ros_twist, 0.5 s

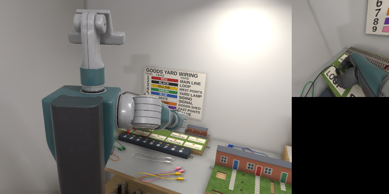R 723 -30 44, -4 75 -66, 100 5 0, 15, tips 17 25 124, 16 67 124, 6 44 67, -10 41 60, -22 40 55. Camera -616 -199 675, 95 4 -30, 5 -100 2

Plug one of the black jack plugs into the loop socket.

twist: {linear: {x: -0.004, y: -0.051, z: 0.059}, angular: {x: 0.00, y: 0.01, z: 0.03}}
gripper: {position: 0.000}
thumb: {thumb_x: 0.006, thumb_y: 0.056, thumb_z: -0.014}
index: {index_x: 0.007, index_y: -0.048, index_z: -0.012}
middle: {middle_x: 0.000, middle_y: -0.001, middle_z: -0.004}
ring: {ring_x: 0.000, ring_y: 0.000, ring_z: -0.003}
little: {little_x: 0.002, little_y: -0.001, little_z: -0.005}
